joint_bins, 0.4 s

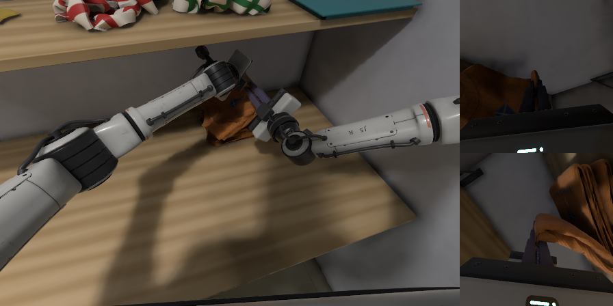R joints 89 34 -124 103 -28 -61 -105, 654 -94 956, 96 28 -5, -21 58 -79, 6. L joints 68 0 -69 56 15 -44 -67, 762 -71 943, 85 -28 -44, 22 -58 79, 7. Torso joints 332. Base. Head -3 52. Camera 145 -4 1295, 62 -3 -78, -5 -100 0

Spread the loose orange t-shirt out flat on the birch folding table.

127 116 132 119 130 137 128 11 124 144 131 145 123 119 134 12 128 128 128 116 128 128
